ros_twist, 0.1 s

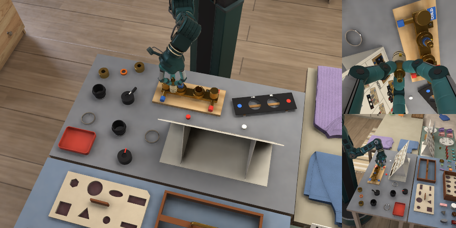R 317 243 200, 0 0 -100, -99 14 0, 13, tips 0 -13 152, 13 8 152, -13 8 152. Base. Camera 807 928 1321, -30 -43 -85, -79 61 -3

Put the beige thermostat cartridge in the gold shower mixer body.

twist: {linear: {x: -0.170, y: 0.029, z: -0.048}, angular: {x: 0.00, y: -0.03, z: -0.07}}
gripper: {position: 0.000}
thumb: {thumb_x: 0.000, thumb_y: 0.000, thumb_z: 0.000}
index: {index_x: 0.000, index_y: 0.000, index_z: 0.000}
middle: {middle_x: 0.000, middle_y: 0.000, middle_z: 0.000}
cmd_vel: {linear: {x: 0.000, y: 0.000}, angular: {z: 0.00}}
